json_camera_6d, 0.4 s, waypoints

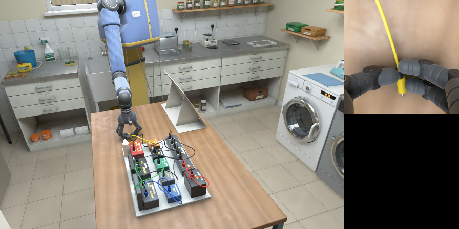R -258 137 1532, 3 87 50, -94 20 -29, 2, tips 0 -15 157, 15 4 159, -15 15 160. Base. Camera 871, -3 -87 -50
{"arm": {"position": [-0.258, 0.137, 1.532], "rotation": [0.351, 0.459, -0.816, -0.936, 0.201, -0.290], "gripper": 0.002, "thumb": [0.000, -0.015, 0.157], "index": [0.015, 0.004, 0.159], "middle": [-0.015, 0.015, 0.160]}, "base": [0.000, 0.000, 0.000]}

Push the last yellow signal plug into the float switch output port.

{"arm": {"position": [-0.257, 0.137, 1.532], "rotation": [0.351, 0.451, -0.820, -0.936, 0.201, -0.290], "gripper": 0.000, "thumb": [0.000, -0.003, 0.151], "index": [0.015, -0.005, 0.154], "middle": [-0.015, 0.003, 0.155]}, "base": [0.000, 0.000, -0.001]}
